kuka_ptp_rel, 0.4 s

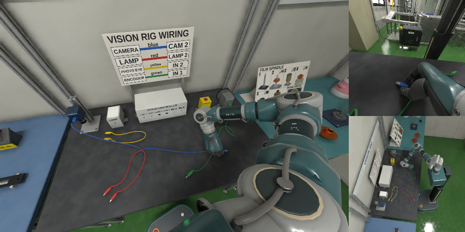R joints 63 72 -100 102 -85 99 71, 254 -385 15, -25 -44 -87, -87 49 0, 2, tips 17 33 126, 16 57 126, 6 44 74, -10 41 66, -21 39 59. Torso joints 763. Base. Camera 120 -41 630, 57 -30 -77, -47 -88 0

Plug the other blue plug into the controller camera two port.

PTP_REL {A1 0.70, A2 0.87, A3 0.50, A4 1.30, A5 0.39, A6 1.09, A7 0.52}
GRIP(0.0)
SET_thumb({thumb_x 3.6, thumb_y 22.1, thumb_z -10.9})
SET_index({index_x 5.0, index_y -21.7, index_z -11.9})
SET_middle({middle_x 0.0, middle_y -0.1, middle_z -2.6})
SET_ring({ring_x 0.0, ring_y -0.2, ring_z -3.0})
SET_little({little_x -0.2, little_y 0.0, little_z -3.0})
